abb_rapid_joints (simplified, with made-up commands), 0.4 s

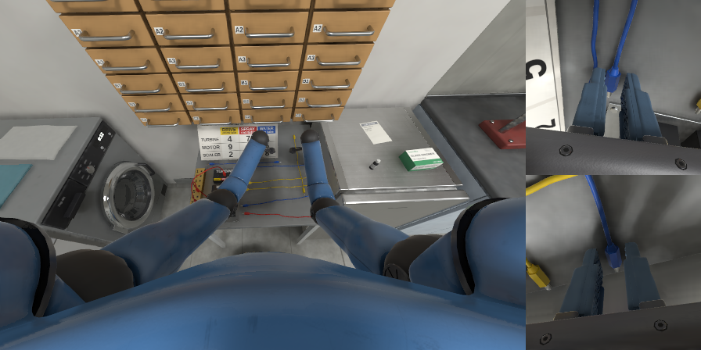R joints 0 26 71 -18 -92 90, 607 -287 24, 7 -30 -95, 100 -2 8, 24. L joints -24 35 55 -16 -93 114, 608 48 27, 8 27 -96, -100 0 -8, 18. Torso joints 624. Base. Camera 98 -3 794, 50 -2 -86, -4 -100 0
T_ROB_R: MoveAbsJ [0.5,25.8,70.8,-17.5,-91.9,90.1], v10, fine, tool0;
T_ROB_R: g_MoveTo 24.0;
T_ROB_L: MoveAbsJ [-24.0,35.3,55.5,-16.1,-92.7,114.1], v10, fine, tool0;
T_ROB_L: g_MoveTo 18.0;
Set_torso [624.3];
Set_base [0.0,0.0,0.0];

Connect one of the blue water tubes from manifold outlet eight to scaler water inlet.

T_ROB_R: MoveAbsJ [0.5,28.8,64.7,-17.5,-92.6,89.8], v80, fine, tool0;
T_ROB_L: MoveAbsJ [-23.5,38.7,48.8,-14.8,-92.8,113.6], v80, fine, tool0;
Set_base [0.0,-0.1,0.0];
